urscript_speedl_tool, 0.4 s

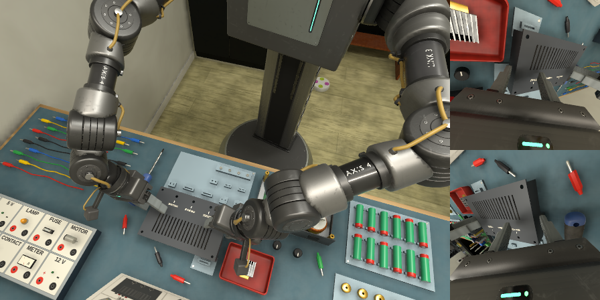R -200 656 231, 45 88 -15, -84 47 29, 60. L -25 657 173, -45 88 15, -84 -47 28, 55. Base. Camera 719, -1 85 53, 100 2 0

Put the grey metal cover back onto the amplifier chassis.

speedl(in_tool([0.002, 0.011, 0.024, 0.00, 0.00, 0.00]), a=5) # right
rq_move(128) # right
speedl(in_tool([-0.001, -0.006, 0.024, 0.00, 0.00, 0.00]), a=5) # left
rq_move(128) # left
set_base([0.000, 0.000, 0.000])
